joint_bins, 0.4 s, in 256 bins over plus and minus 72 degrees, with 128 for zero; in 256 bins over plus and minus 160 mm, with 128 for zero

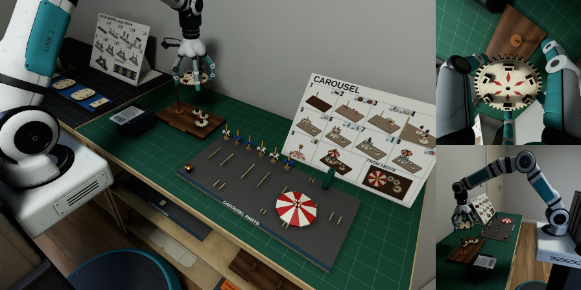R joints -5 32 85 0 63 27, 654 57 201, -1 0 -100, 93 -37 -1, 116, tips 0 -67 147, 89 -29 145, 39 53 147, -39 53 147, -95 -31 143. Torso joints 684. Base. Camera -31 -570 644, 61 45 -65, 60 -80 1

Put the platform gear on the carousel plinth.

125 133 122 128 129 130 164 128 128 128 128 128 128 128 128 128 128 128 128 128 128 128 128 128 128 128
